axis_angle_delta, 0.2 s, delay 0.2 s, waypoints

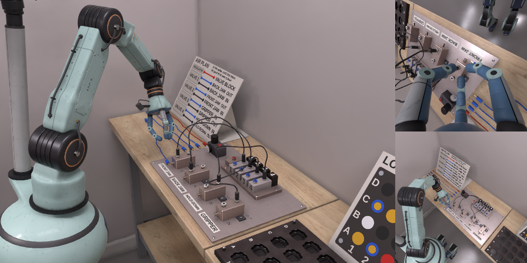R 368 89 117, -15 -55 -82, 20 80 -57, 22, tips 0 -19 147, 16 9 146, -16 9 146. Camera -279 -1015 755, 53 73 -44, 81 -59 -2

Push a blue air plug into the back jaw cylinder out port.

position: 0.8 0.8 -5.7; rotation: -0.97 0.25 -0.01 13.3; gripper: 2.1; thumb: 0.0 0.0 -0.1; index: 0.0 0.0 0.0; middle: 0.0 0.0 0.0
